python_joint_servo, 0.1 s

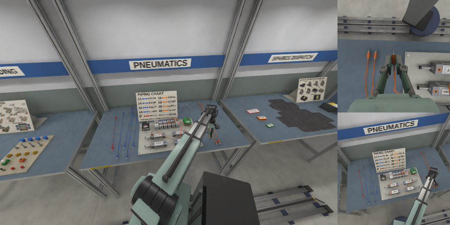R joints 108 88 103 104 -16 -104 -48, -196 -558 112, -18 34 -92, 88 47 0, 10. Torso joints 712. Base. Camera -22 88 852, 20 -74 -65, -96 -27 0
arm.servo_j([1.883, 1.542, 0.103, 0.104, -0.286, -1.811, -0.830])
arm.gripper.move(0.010)
torso.move(0.712)
base.move(0.000, 0.000, 0.000)

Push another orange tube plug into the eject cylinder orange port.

arm.servo_j([1.907, 1.633, 0.067, 0.068, -0.059, -1.678, -0.934])
arm.gripper.move(0.006)
